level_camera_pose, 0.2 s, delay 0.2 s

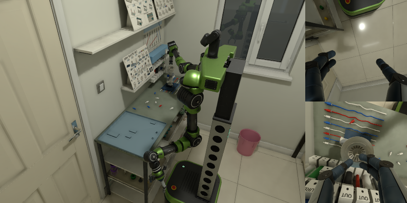R 205 895 2103, 0 100 -1, -12 0 -99, 13, tips 0 -16 146, 12 14 146, -12 14 147. L 36 1228 813, 0 100 0, 68 0 -73, 98, tips 0 58 146, 12 -57 147, -12 -57 147. Base. Camera 1980, 0 56 83, 100 0 0
R551724776500600499488500401013t500500500i500500500m500500500 L509807453500600500568500427098t500500500i500500500m500500500 B500500500

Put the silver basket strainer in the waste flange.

R552722775501600500488500401013t500501500i500499500
